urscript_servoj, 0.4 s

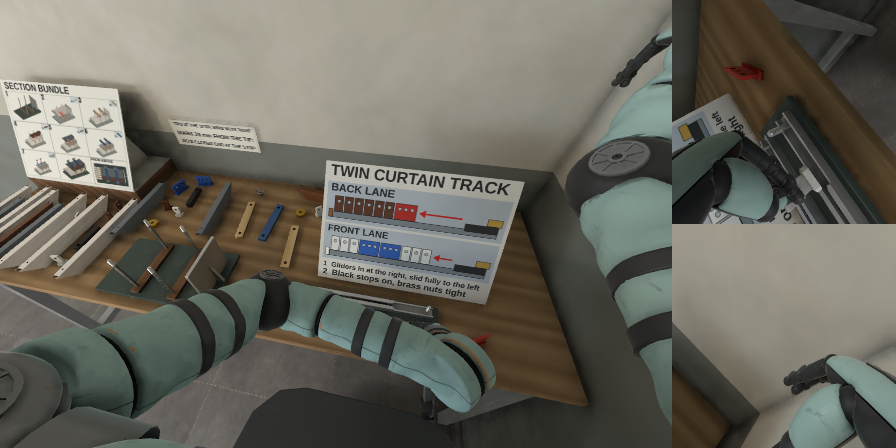R joints 94 12 63 63 98 125 100, 620 -365 441, 0 0 -100, 100 0 0, 81, tips 13 -10 103, 18 89 104, 3 89 105. L joints 54 -2 -81 95 63 -138 72, 323 -76 67, 37 66 -66, -55 72 41, 0, tips 11 -44 101, 17 -34 101, 8 -45 107. Torso joints 335. Base. Head 12 46. Camera 95 15 623, 65 14 -75, 20 -98 -1
servoj([1.6372, 0.2042, 1.0989, 1.1066, 1.7019, 2.1827, 1.7370]) # right
rq_move(0) # right
set_thumb([0.013, -0.010, 0.103]) # right
set_index([0.018, 0.089, 0.104]) # right
set_middle([0.003, 0.089, 0.105]) # right
servoj([0.9506, -0.0290, -1.4189, 1.6646, 1.1046, -2.4012, 1.2575]) # left
rq_move(255) # left
set_thumb([0.011, -0.044, 0.101]) # left
set_index([0.017, -0.034, 0.101]) # left
set_middle([0.008, -0.045, 0.107]) # left
set_torso([0.335])
set_base([0.000, 0.000, 0.0000])
set_head([0.2011, 0.8005])

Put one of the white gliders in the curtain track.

servoj([1.6386, 0.2049, 1.0984, 1.1068, 1.7002, 2.1847, 1.7358]) # right
servoj([0.9890, -0.0504, -1.5396, 1.6410, 1.0433, -2.4426, 1.3830]) # left
set_thumb([0.015, -0.057, 0.094]) # left
set_index([0.016, -0.029, 0.098]) # left
set_middle([0.004, -0.033, 0.100]) # left
set_base([0.000, 0.000, 0.0002])
set_head([0.2039, 0.7993])
